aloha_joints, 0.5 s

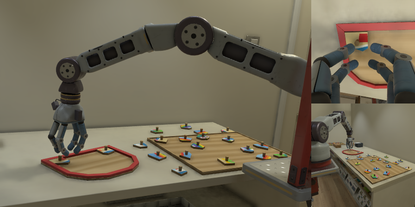R joints -52 67 50 0 63 124, 743 596 56, 0 0 -100, 31 -95 0, 28, tips 18 -22 146, 18 21 146, -18 18 146, -18 -18 146. Torso joints 429. Camera -450 1001 478, 84 -50 -20, -49 -87 9
[-0.905, 1.161, 0.879, -0.004, 1.100, 2.162, 0.22, 0.018, -0.022, 0.146, 0.018, 0.021, 0.146, -0.018, 0.018, 0.146, -0.018, -0.018, 0.146, 0.429]

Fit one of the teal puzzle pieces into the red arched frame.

[-0.751, 0.970, 1.264, -0.004, 0.907, 2.009, 0.23, 0.018, -0.022, 0.146, 0.018, 0.022, 0.147, -0.018, 0.021, 0.146, -0.018, -0.021, 0.146, 0.429]
